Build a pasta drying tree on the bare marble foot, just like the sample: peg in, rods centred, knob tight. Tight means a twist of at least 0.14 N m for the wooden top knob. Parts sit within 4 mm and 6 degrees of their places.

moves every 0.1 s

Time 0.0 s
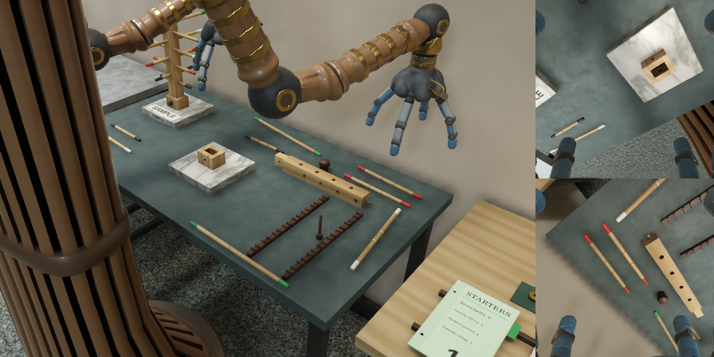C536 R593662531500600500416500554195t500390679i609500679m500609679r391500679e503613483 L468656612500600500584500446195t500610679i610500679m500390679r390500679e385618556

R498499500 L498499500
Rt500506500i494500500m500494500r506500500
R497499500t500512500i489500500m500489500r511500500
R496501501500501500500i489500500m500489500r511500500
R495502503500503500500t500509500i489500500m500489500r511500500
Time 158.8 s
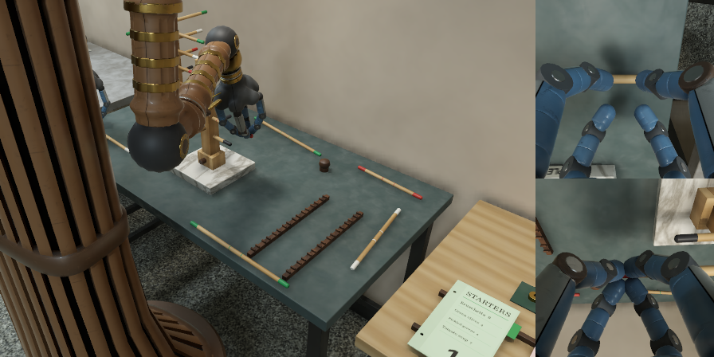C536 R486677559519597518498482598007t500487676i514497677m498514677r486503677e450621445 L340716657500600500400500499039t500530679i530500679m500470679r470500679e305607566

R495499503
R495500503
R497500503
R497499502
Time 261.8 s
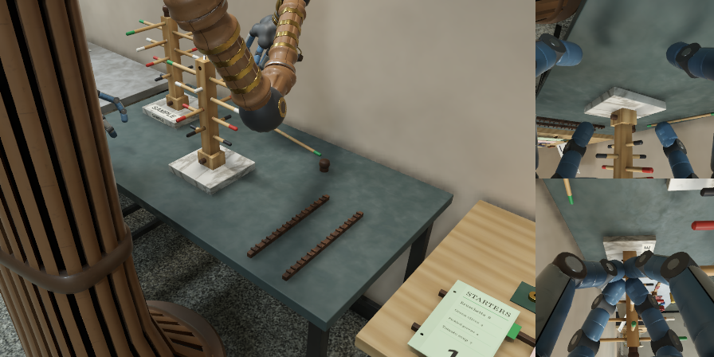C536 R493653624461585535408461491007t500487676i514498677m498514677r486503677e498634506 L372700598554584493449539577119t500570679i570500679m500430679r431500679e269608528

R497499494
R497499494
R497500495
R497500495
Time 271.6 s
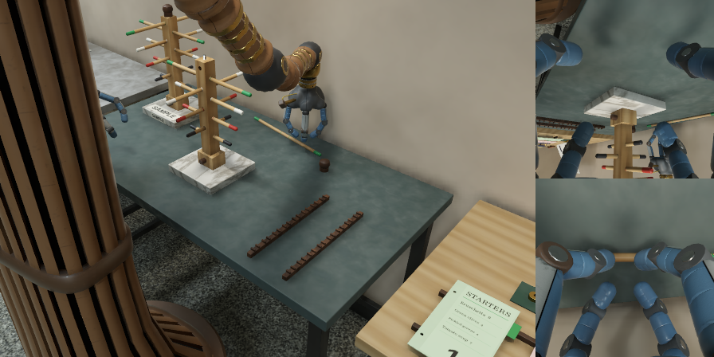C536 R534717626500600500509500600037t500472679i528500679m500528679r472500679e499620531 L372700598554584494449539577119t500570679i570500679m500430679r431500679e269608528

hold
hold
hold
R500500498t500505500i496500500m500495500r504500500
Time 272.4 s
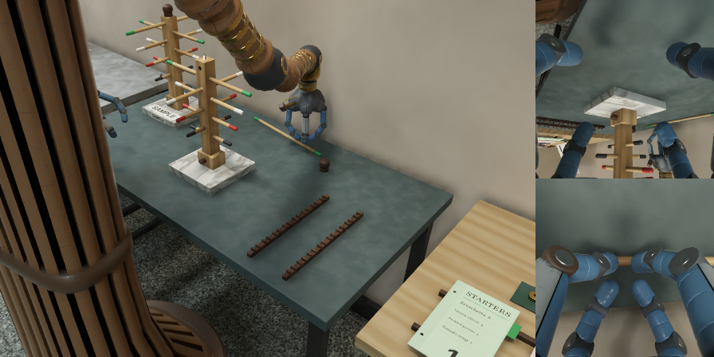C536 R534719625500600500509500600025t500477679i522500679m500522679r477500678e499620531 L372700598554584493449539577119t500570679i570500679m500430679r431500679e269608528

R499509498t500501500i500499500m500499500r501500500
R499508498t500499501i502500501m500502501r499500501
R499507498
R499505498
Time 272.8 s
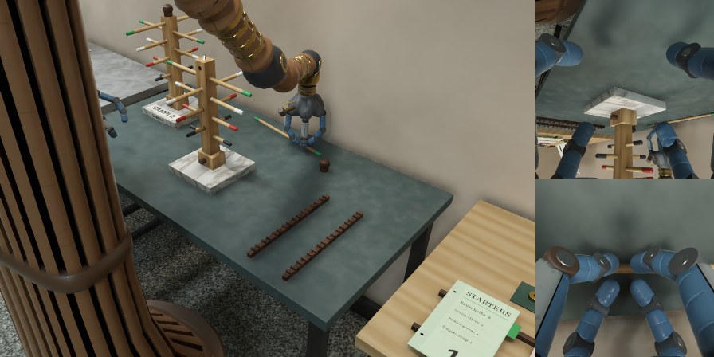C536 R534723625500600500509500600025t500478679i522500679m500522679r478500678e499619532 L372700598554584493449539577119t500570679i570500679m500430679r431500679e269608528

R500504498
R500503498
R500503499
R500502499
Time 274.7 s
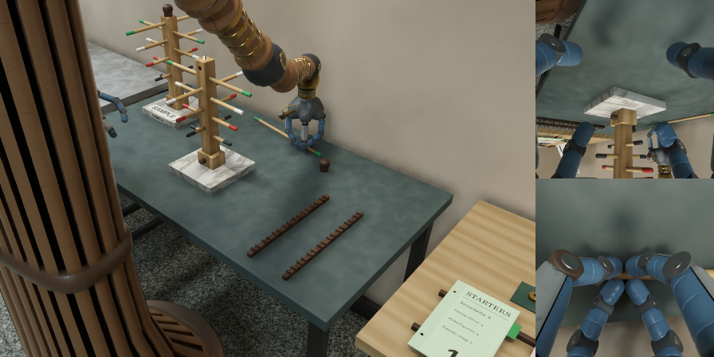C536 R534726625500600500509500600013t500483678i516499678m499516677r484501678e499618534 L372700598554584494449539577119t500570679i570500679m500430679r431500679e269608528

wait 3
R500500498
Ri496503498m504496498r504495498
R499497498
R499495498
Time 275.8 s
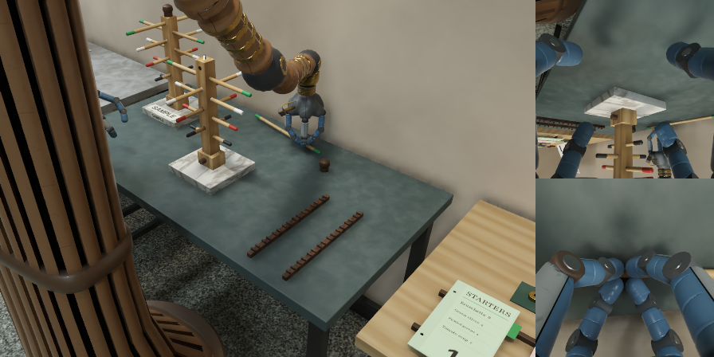C536 R534722624500600500509500600011t500485677i516499677m500515677r485499678e498620531 L372700598554584493449539577119t500570679i570500679m500430679r431500679e269608528

R501495499t500505498i491501495m500491495r509501495
Rt500506497i490501494m500490494r510501494
R500498499i489501493m500488493r511500493
Rt500505497
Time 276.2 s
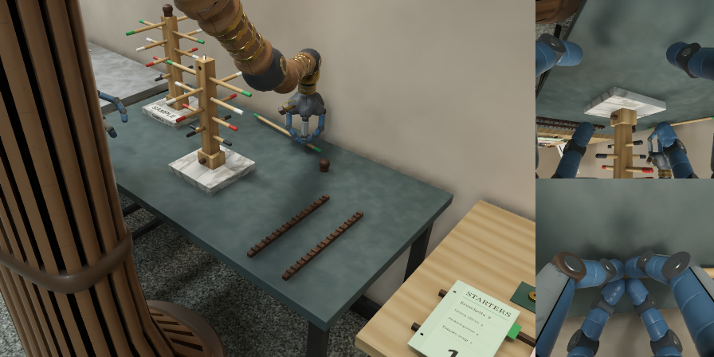C536 R534721625500600500509500600008t500487676i514498677m498514677r486502677e499620531 L372700598554584493449539577119t500570679i570500679m500430679r431500679e269608528

Rr511498494
hold
hold
R500498499
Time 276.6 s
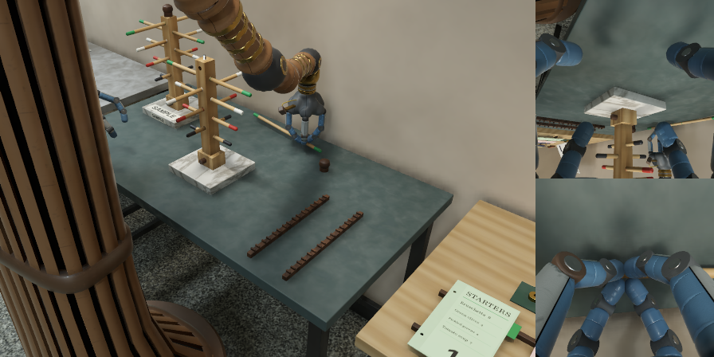C536 R534721625500600500509500600008t500487676i514498676m498514677r486502677e499620531 L372700598554584493449539577119t500570679i570500679m500430679r431500679e269608528

R500497499
R500495499
R500493498
R500488498
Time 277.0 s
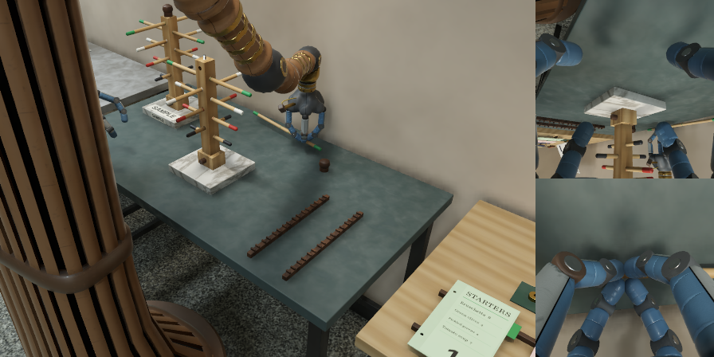C536 R534719625500600500509500600008t500487676i514498676m498514677r486502677e499620530 L372700598554584493449539577119t500570679i570500679m500430679r431500679e269608528

R500483499
R499478498500499500500
R499474498501498501500
R498471499501496501500
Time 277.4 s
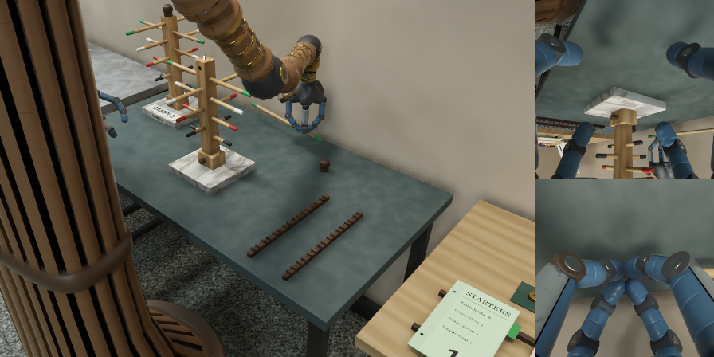C536 R533709625500600501507499600008t500487676i514498676m498514677r486502677e499623527 L372700598554584493449539577119t500570679i570500679m500430679r431500679e269608528

R498469499501495502500
R498468499501494502500
R500467499502492502500
R499468500503490503500
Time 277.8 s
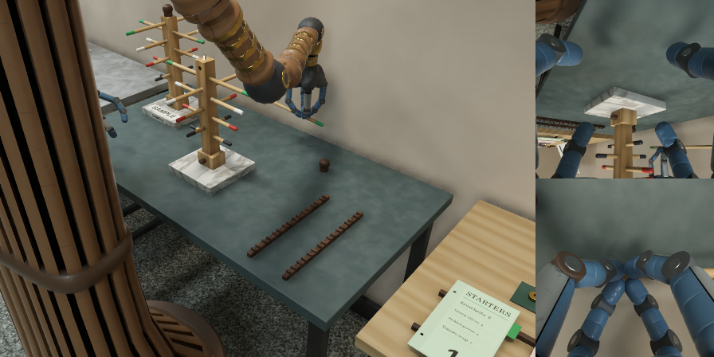C536 R533695625497600504496496600008t500487676i514498676m498514677r486502677e500625524 L372700598554584493449539577119t500570679i570500679m500430679r431500679e269608528

R497469501503490504500
R497472502503489503500
R499474502503488503500
R499476501503489503500
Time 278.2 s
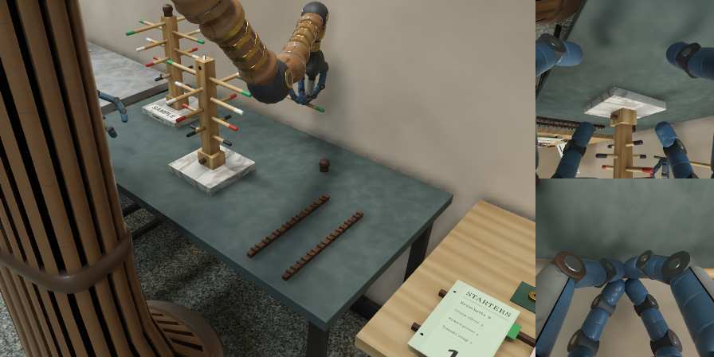C536 R531683626492599508479490597008t500487676i514498676m498514677r486502677e502624523 L372700598554584493449539577119t500570679i570500679m500430679r431500679e269608528

R499477501504489503500
R498478501504489503500
R497478501504489502500
R497479502505489502500
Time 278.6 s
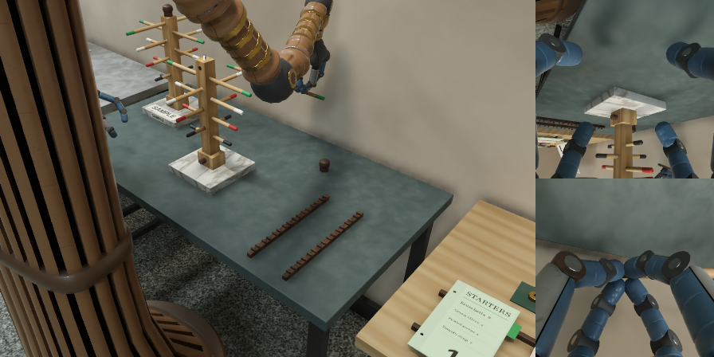C536 R530673628487598513463483592008t500487676i514498676m498514677r486502677e504623522 L372700598554584493449539577119t500570679i570500679m500430679r431500679e269608528

R498479502505488502500
R498479501505488502500
R497480502505489502500
R496481503505489502500
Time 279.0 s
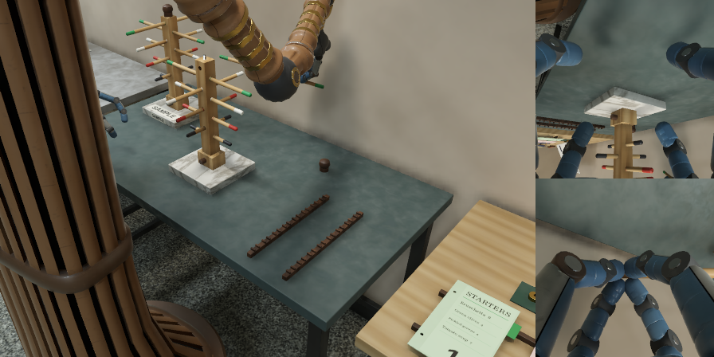C536 R528665629482597518448476582008t500487676i514498676m498514677r486502677e506622522 L372700598554584493449539577119t500570679i570500679m500430679r431500679e269608528

R496481503505489502500
R495482501505489502500
R495483501505489502500
R496484501506489501500
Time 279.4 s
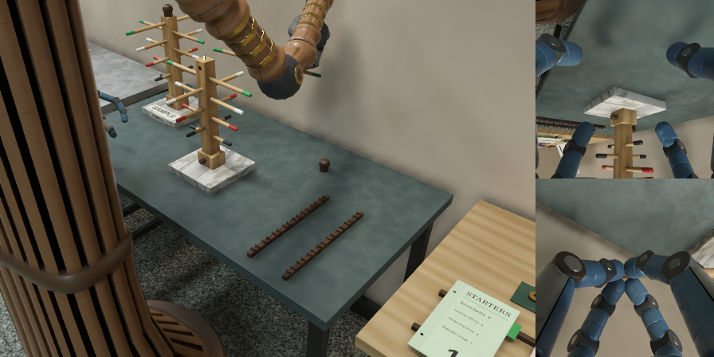C536 R526657631477595521436469570008t500487676i514498676m498514677r486502677e508621522 L372700598554584493449539577119t500570679i570500679m500430679r431500679e269608528

R496485502506490501500
R495485503506490502500
R495485504506489501500
R494486503506489501500
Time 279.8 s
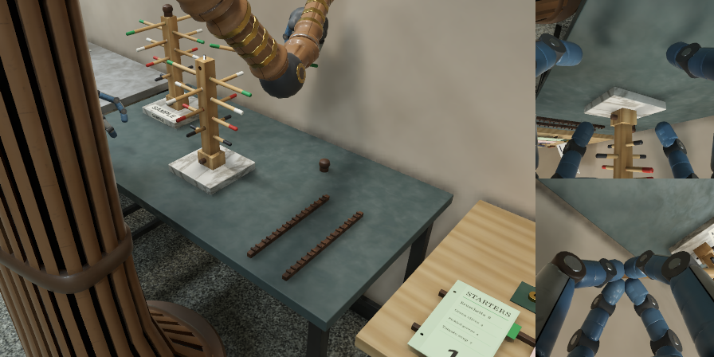C536 R524651633472593526426462555008t500487676i514498676m498514677r486502677e509620522 L372700598554584493449539577119t500570679i570500679m500430679r431500679e269608528

R494488502506490501500
R495488502507490501500
R494488503507489500500
R494489503507490500500
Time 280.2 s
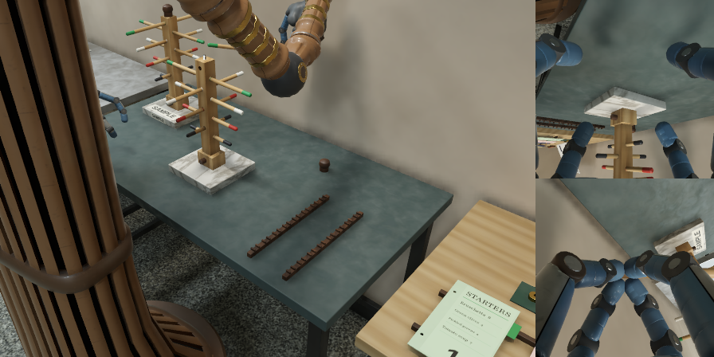C536 R521646635468590530418458539008t500487676i514498676m498514677r486502677e510620522 L372700598554584493449539577119t500570679i570500679m500430679r431500679e269608528

R493491503507490500500
R493492503507490500500
R493491503507490500500e505498499
R493492503508490500500
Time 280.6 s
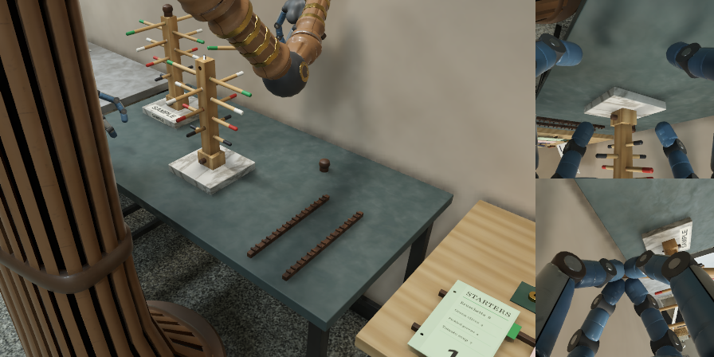C536 R517642637463587534413455521008t500487676i514498676m498514677r486502677e511619522 L372700598554584493449539577119t500570679i570500679m500430679r431500679e269608528

R493493503508490500500
R493493503507491500500
R494493503508491500500
R493494503508491500500
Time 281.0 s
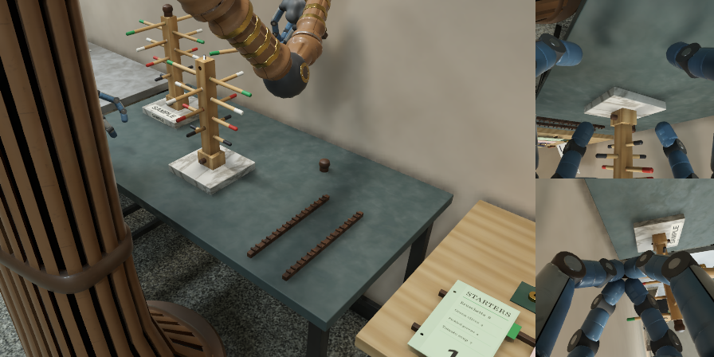C536 R514639640459583538411454503008t500487676i514498676m498514677r486502677e511620521 L372700598554584493449539577119t500570679i570500679m500430679r431500679e269608528

R494496503507492500500
R494496503506493499500
R495497502505494499500
R496498501504495500500
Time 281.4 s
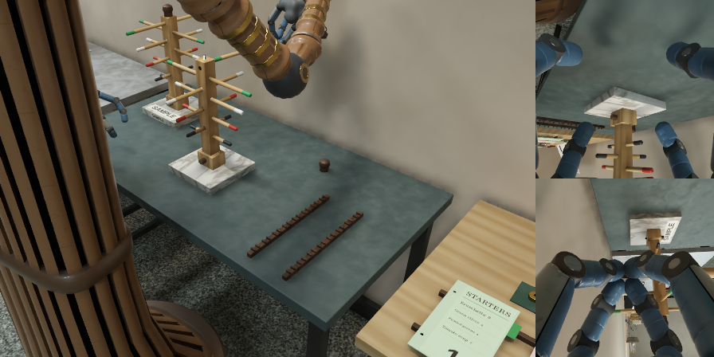C536 R511638642456580540411456490008t500487676i514498676m498514677r486502677e511620521 L372700598554584493449539577119t500570679i570500679m500430679r431500679e269608528

R497498501503496500500
R498498501503498500500
R499499500502499500500
hold
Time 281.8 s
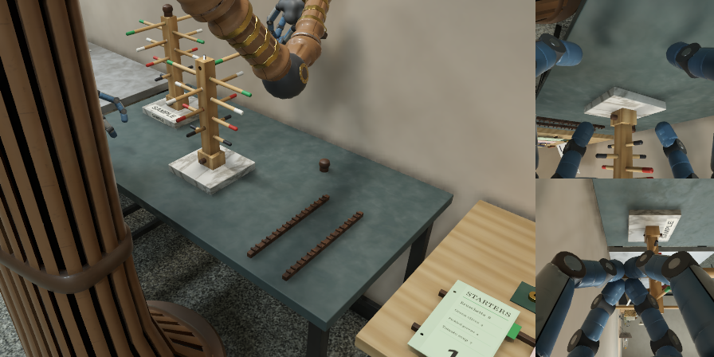C536 R510638642454579542411456485008t500487676i514498676m498514677r486502677e511620521 L372700598554584493449539577119t500570679i570500679m500430679r431500679e269608528

hold
R500499498
hold
R499500497
R498500497
R498499497
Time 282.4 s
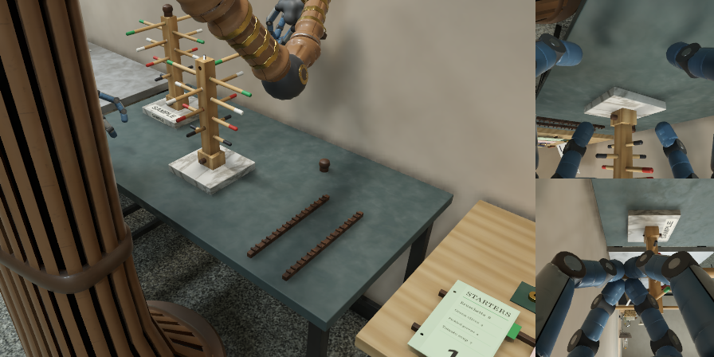C536 R510638642454579542411456486008t500487676i514498676m498514677r486502677e510621521 L372700598554584493449539577119t500570679i570500679m500430679r431500679e269608528

R499498497
R499499497
R498499496
R498499496
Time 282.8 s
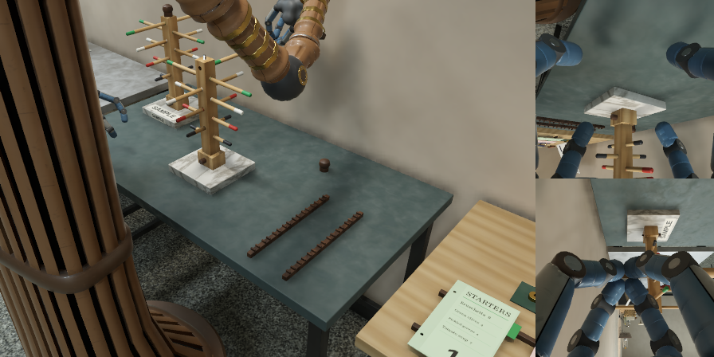C536 R509638641454579542411456486008t500487676i514498676m498514677r486502677e510621520 L372700598554584493449539577119t500570679i570500679m500430679r431500679e269608528

R498499496
R498500496
R498500496
R498499495
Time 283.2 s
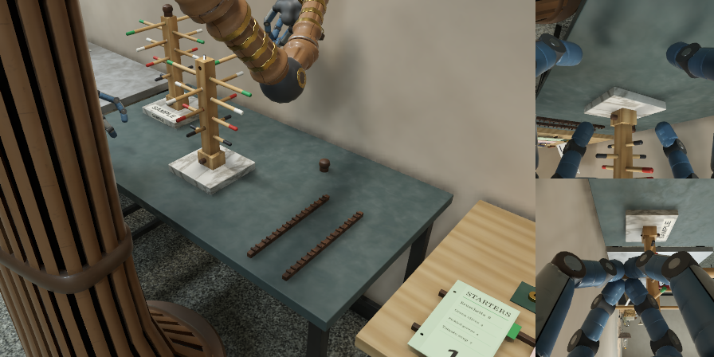C536 R508638640455579542411456486008t500487676i514498676m498514677r486502677e509622519 L372700598554584493449539577119t500570679i570500679m500430679r431500679e269608528

R498499495
R497499495
R497499495
R497499495
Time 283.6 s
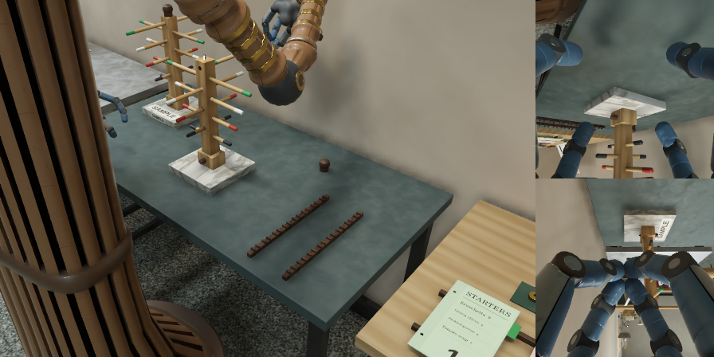C536 R507638639455579542411456486008t500487676i514498676m498514677r486502677e508623518 L372700598554584493449539577119t500570679i570500679m500430679r431500679e269608528

R497499495
R497499494
R497499494
R497499494
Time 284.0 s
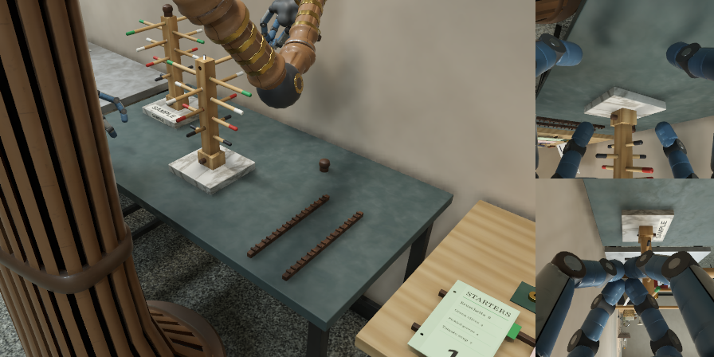C536 R505638637455579542411456486008t500487676i514498676m498514677r486502677e507625517 L372700598554584493449539577119t500570679i570500679m500430679r431500679e269608528

R497499494
R497500494
R497499495
R496499495
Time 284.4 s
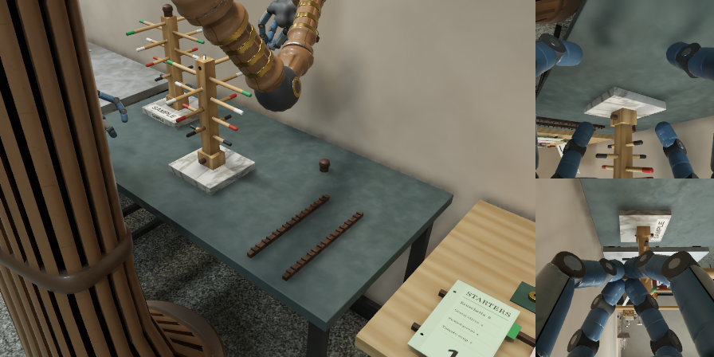C536 R504638635455579542411456486008t500487676i514498676m498514677r486502677e506626516 L372700598554584493449539577119t500570679i570500679m500430679r431500679e269608528

R496499495
R496499495
R497499495
R497499494
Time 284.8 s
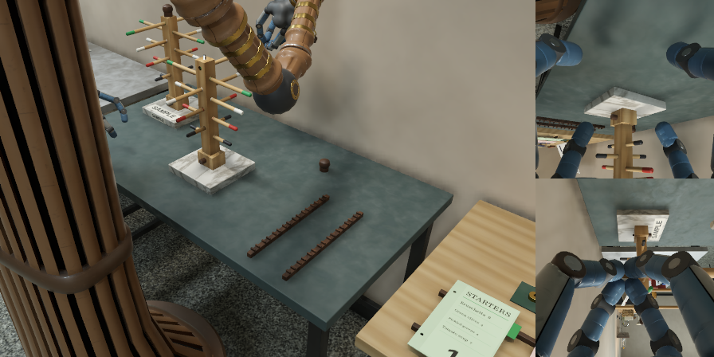C536 R502638634455579542411456486008t500487676i514498676m498514677r486502677e505627514 L372700598554584493449539577119t500570679i570500679m500430679r431500679e269608528

R497499494
R496499494
R496499494
R496499494
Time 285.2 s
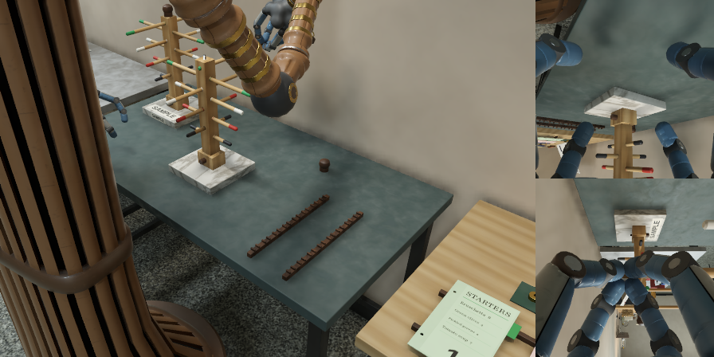C536 R500638632455579542411456486008t500487676i514498676m498514677r486502677e504628513 L372700598554584493449539577119t500570679i570500679m500430679r431500679e269608528

R496500495
R496500495
R496499494
R496498494
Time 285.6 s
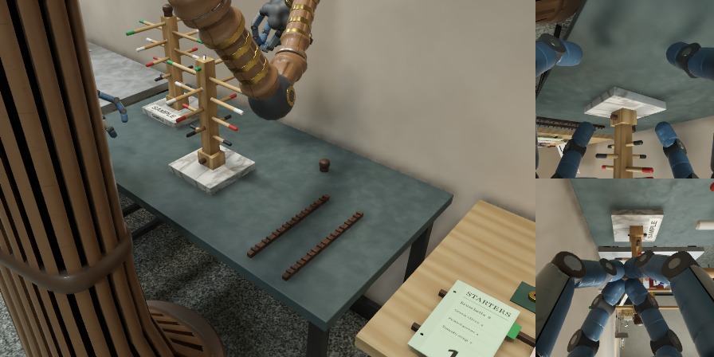C536 R498638630455579542411456486008t500487676i514498676m498514677r486502677e503630512 L372700598554584493449539577119t500570679i570500679m500430679r431500679e269608528

R497498494
R497499494
R496499494
R496499494
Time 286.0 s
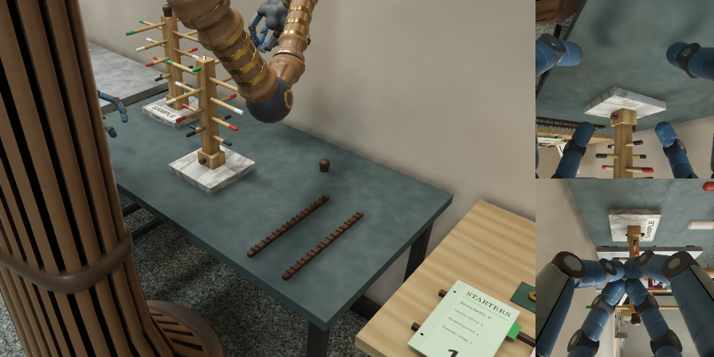C536 R497638628455579542411456486008t500487676i514498676m498514677r486502677e501631510 L372700598554584493449539577119t500570679i570500679m500430679r431500679e269608528

R497499494
R497500494
R497500494
R497499494
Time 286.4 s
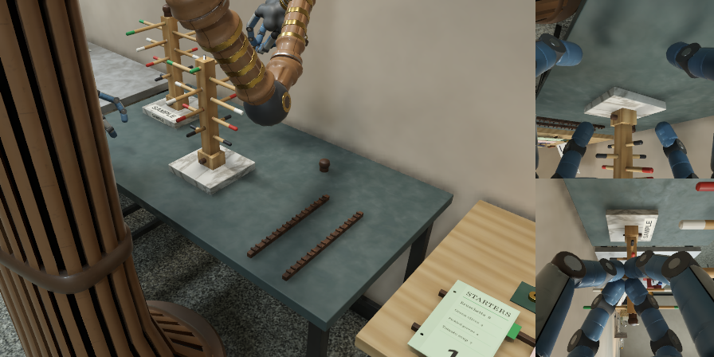C536 R495638626455579542411456486008t500487676i514498676m498514677r486502677e500632509 L372700598554584493449539577119t500570679i570500679m500430679r431500679e269608528

R497499494
R497500494
R497500494
R497499494
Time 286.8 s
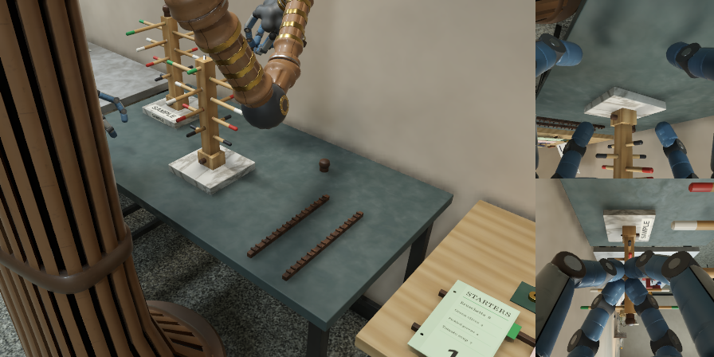C536 R493638624454579542411456486008t500487676i514498676m498514677r486502677e499633508 L372700598554584493449539577119t500570679i570500679m500430679r431500679e269608528

R497499495
R497499495
R497499494
R497499494
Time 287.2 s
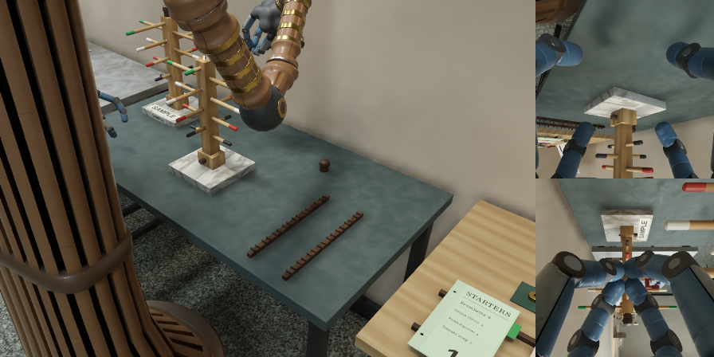C536 R492638623455579542411456486008t500487676i514498676m498514677r486502677e498634507 L372700598554584493449539577119t500570679i570500679m500430679r431500679e269608528

R496499494
R496499494
R497499494
R497500495
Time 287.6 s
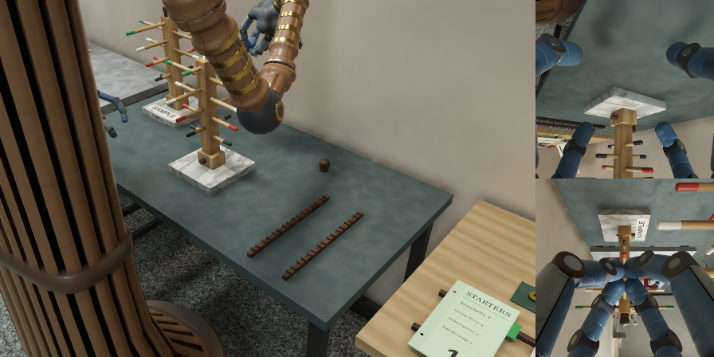C536 R490638621455579542411456486008t500487676i514498676m498514677r486502677e496635505 L372700598554584493449539577119t500570679i570500679m500430679r431500679e269608528

R497500495
R496499494
R496499494
R496499494
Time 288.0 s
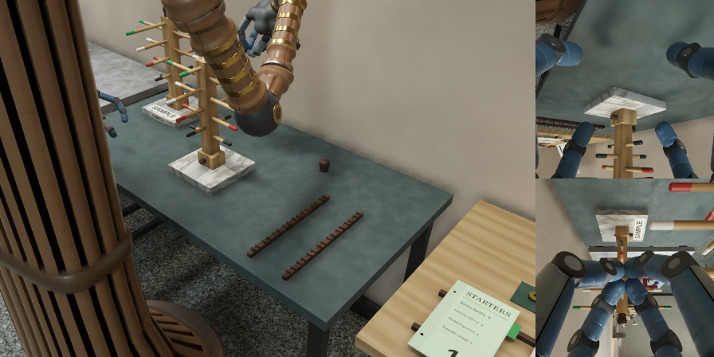C536 R489638619455579542411456486008t500487676i514498676m498514677r486502677e495636504 L372700598554584493449539577119t500570679i570500679m500430679r431500679e269608528

R497499494
R496499494
R496499494
R496499494
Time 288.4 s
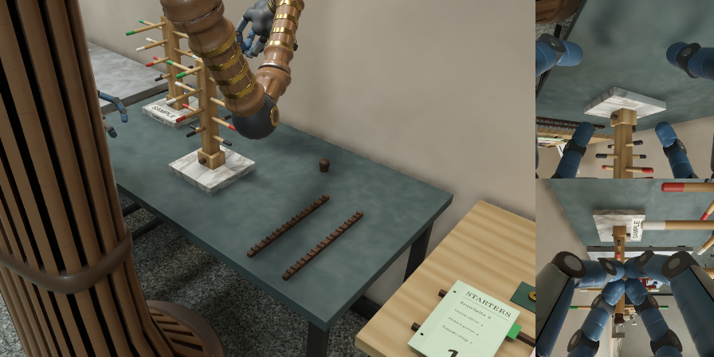C536 R487638617455579542411456486008t500487676i514498676m498514677r486502677e493637503 L372700598554584493449539577119t500570679i570500679m500430679r431500679e269608528

R497499494
R497499494
R497499494
R496499495
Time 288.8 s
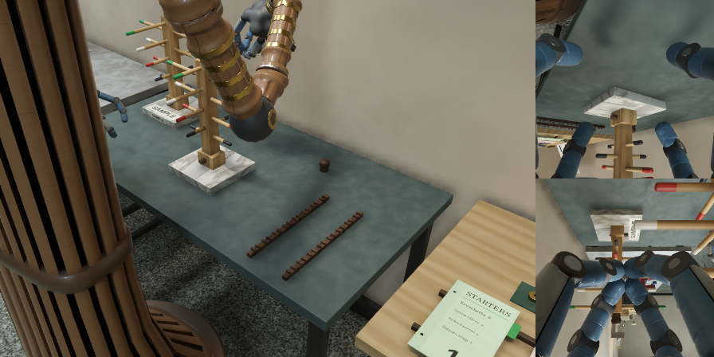C536 R485638615455579542411456486008t500487676i514498676m498514677r486502677e492638501 L372700598554584493449539577119t500570679i570500679m500430679r431500679e269608528

R496499495
R497499494
R497500494
R497500494
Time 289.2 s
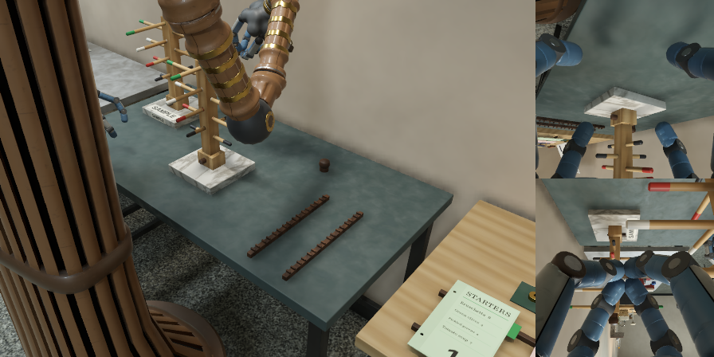C536 R483638613455579542411456486008t500487676i514498676m498514677r486502677e490639500 L372700598554584493449539577119t500570679i570500679m500430679r431500679e269608528

R497499493
R497499494
R496499494
R496498494
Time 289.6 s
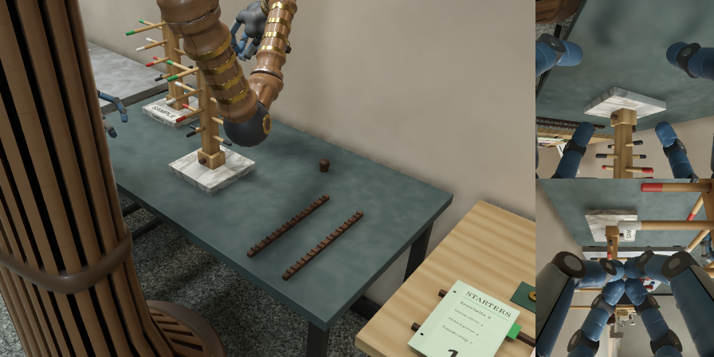C536 R482638611455579542411456486008t500487676i514498676m498514677r486502677e489640499 L372700598554584493449539577119t500570679i570500679m500430679r431500679e269608528

R496499495
R496500495
R496500494
R497499494
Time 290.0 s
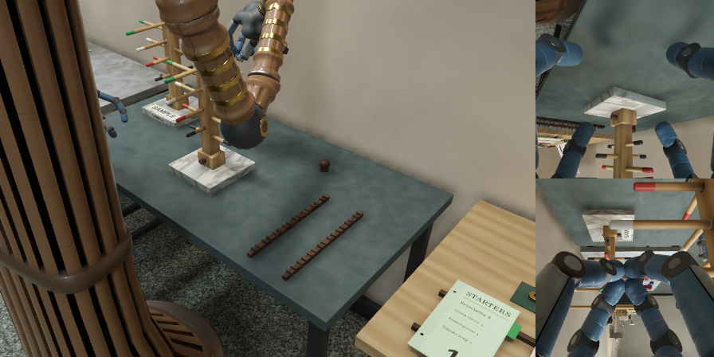C536 R480638609455579542411456486007t500487676i514498676m498514677r486502677e487641498 L372700598554584493449539577119t500570679i570500679m500430679r431500679e269608528

R497499495
R497499495
R496499494
R496498494
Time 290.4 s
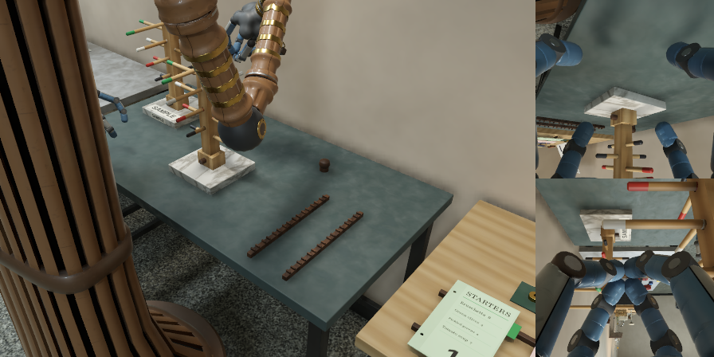C536 R478638608455579542411456486007t500487676i514498676m498514677r486502677e486642496 L372700598554584493449539577119t500570679i570500679m500430679r431500679e269608528

R496499494
R497499494
R497499494
R497499495
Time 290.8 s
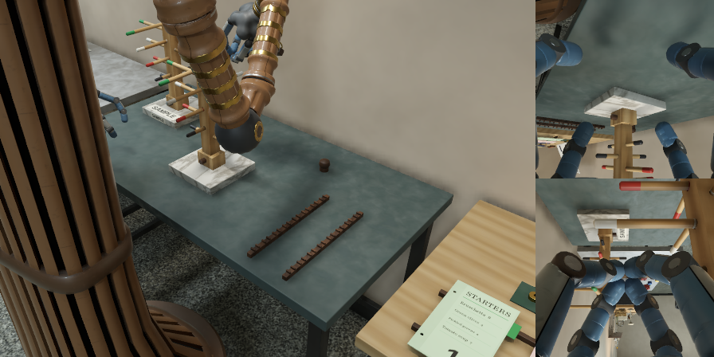C536 R476637606455579542411456486007t500487676i514498676m498514677r486502677e484642495 L372700598554584493449539577119t500570679i570500679m500430679r431500679e269608528

R497499495
R497499494
R497499494
R498499495
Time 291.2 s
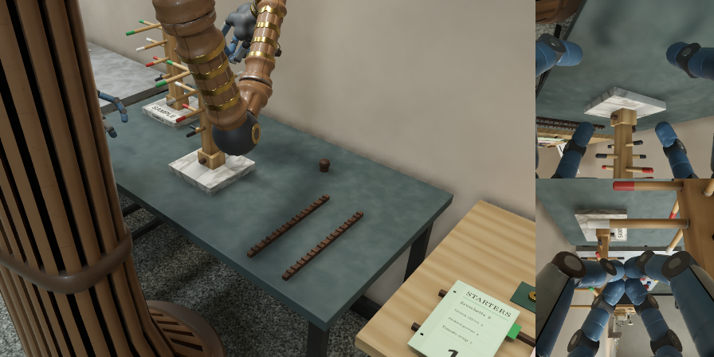C536 R475637604455579542411456486007t500487676i514498676m498514677r486502677e482643494 L372700598554584493449539577119t500570679i570500679m500430679r431500679e269608528

R498499496
R499500497
hold
R501499498
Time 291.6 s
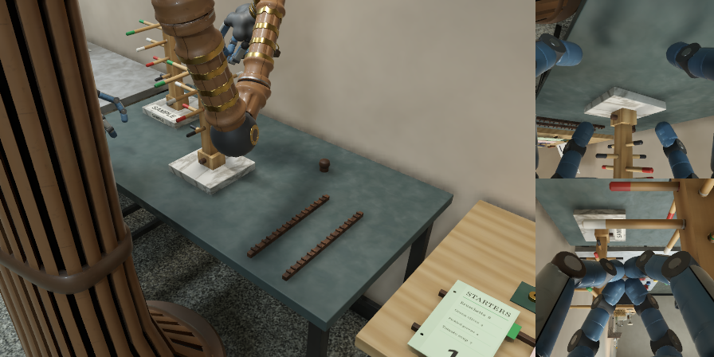C536 R474637603454579542411456486007t500487676i514498676m498514677r486502677e482643494 L372700598554584493449539577119t500570679i570500679m500430679r431500679e269608528

hold
Ri491502495m502490494r510498494
Rt500498499i498502497m502497497r503498497
Rt500486502i511502501m502511501r489498501
Rt500482502i520502502m502521502r479498502
Rt500479503i522502503m502523503r477498503
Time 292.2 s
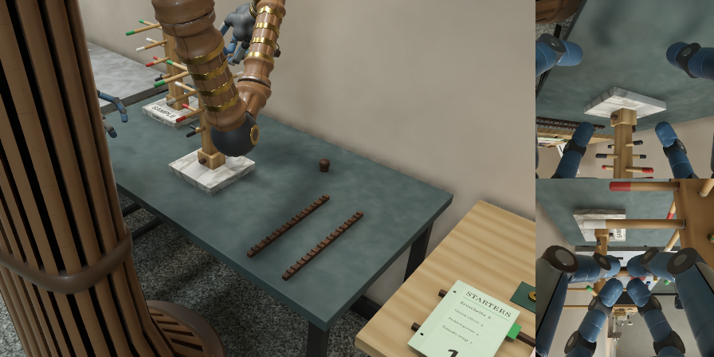C536 R474637603454579542411456486026t500476677i522499676m500521677r479501677e482643494 L372700598554584493449539577119t500570679i570500679m500430679r431500679e269608528

Rt500488501i514501502m500515502r485499502
Rm500506501
Rr499500500
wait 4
R502499498
